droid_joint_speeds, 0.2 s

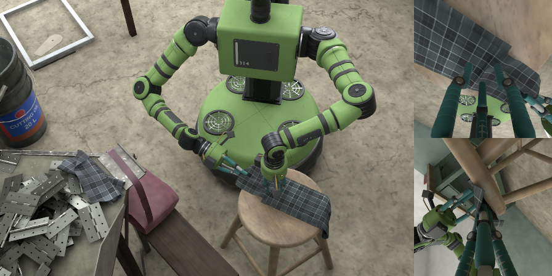R joints 31 43 -57 109 102 -21 34, 463 20 465, 33 92 -21, -7 -20 -98, 4. L joints 102 30 -111 95 97 -77 -76, 498 129 481, 2 5 -100, 66 -75 -3, 41. Torso joints 273. Camera 1305 186 1872, -56 -19 -81, -23 97 -7

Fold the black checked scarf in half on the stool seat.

[-0.02, 0.05, 0.04, 0.04, 0.04, -0.03, -0.03, 1.00, -0.07, 0.20, 0.03, -0.14, 0.06, 0.04, -0.33, 0.60, -0.001]
